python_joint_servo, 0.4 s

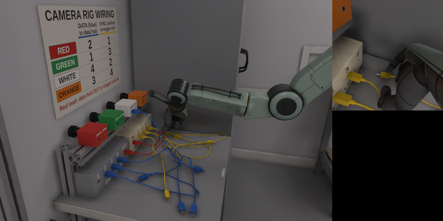R joints -21 36 63 -35 -87 104, 765 134 30, 30 14 -94, 21 -97 -8, 24, tips 22 34 130, 23 101 148, 8 52 90, -13 48 80. Torso joints 631. Camera 197 963 512, 53 -77 -36, -83 -56 0
arm.servo_j([-0.364, 0.626, 1.093, -0.612, -1.517, 1.808])
arm.gripper.move(0.024)
arm.move_thumb(0.022, 0.034, 0.130)
arm.move_index(0.023, 0.101, 0.148)
arm.move_middle(0.008, 0.052, 0.090)
arm.move_ring(-0.013, 0.048, 0.080)
torso.move(0.631)

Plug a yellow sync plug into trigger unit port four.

arm.servo_j([-0.333, 0.636, 1.142, -0.604, -1.548, 1.750])
arm.gripper.move(0.018)
arm.move_thumb(0.022, 0.032, 0.129)
arm.move_index(0.022, 0.084, 0.130)
arm.move_middle(0.008, 0.053, 0.089)
